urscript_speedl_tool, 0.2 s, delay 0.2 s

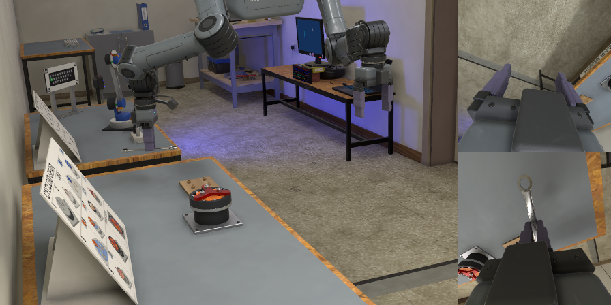R -279 516 1857, 0 100 0, 4 0 100, 13. L 377 408 1706, 0 100 0, -84 0 -54, 94. Base. Camera 1488, -2 28 96, 100 7 0

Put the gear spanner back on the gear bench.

speedl(in_tool([0.044, 0.078, 0.192, 0.00, 0.00, 0.11]), a=5) # right
rq_move(255) # right
speedl(in_tool([0.000, 0.000, 0.000, 0.00, 0.00, 0.00]), a=5) # left
rq_move(0) # left
set_base([0.000, 0.000, 0.00])
